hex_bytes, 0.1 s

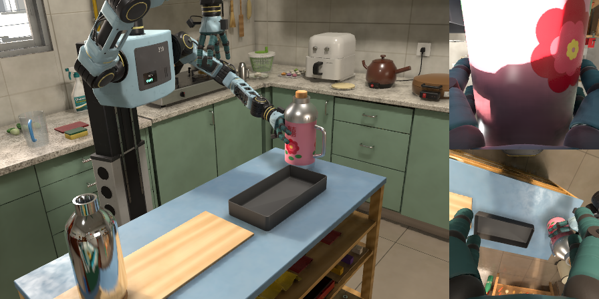R -45 212 1309, 0 100 0, 44 0 90, 112, tips 19 -66 131, 19 66 131, -19 66 131, -19 -66 131. L 250 504 1367, 61 26 -75, 78 0 63, 112, tips 19 67 130, 19 -65 130, -19 -66 130, -19 67 129. Base. Camera 627, -2 38 93, 100 5 0

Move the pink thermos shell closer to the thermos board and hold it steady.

8008008008008008000008008008008008008008008008008008008007FF8007FB8008008000008008008008008008008007EF7FD8008157F6800800800
